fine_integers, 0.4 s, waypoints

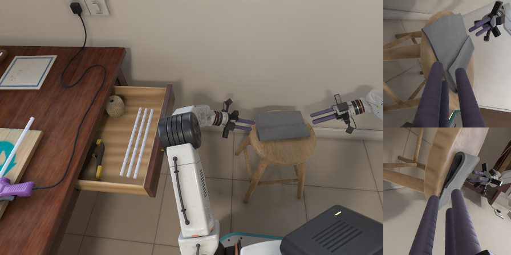R 721 -188 480, -12 89 -44, -94 3 33, 24. L 673 98 481, 16 -89 -42, -8 -44 89, 25. Camera -5 210 1460, 55 13 -83, 12 -99 -8
72138,-18835,48020,-14173,17986,12285,2439,67335,9838,48118,20148,198,2090,2477

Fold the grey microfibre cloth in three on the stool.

74484,-18747,48127,-15379,16069,10351,3141,69593,10559,48300,20141,-2566,3804,3079
